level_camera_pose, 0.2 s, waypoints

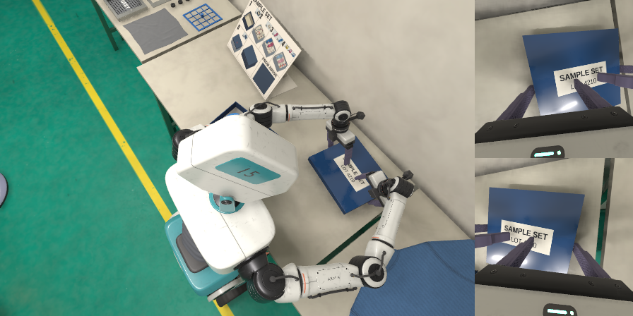R 545 1163 418, -2 95 31, 45 29 -84, 103. L 460 1163 586, 23 95 -21, 40 -29 -87, 104. Base. Camera 1214, 1 90 43, 100 -1 0
R636791355498595531545529416103 L615791397523595479540471413104 B500500500

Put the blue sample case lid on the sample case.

R633790356496594534546532417100 L614790393525594476538467414100
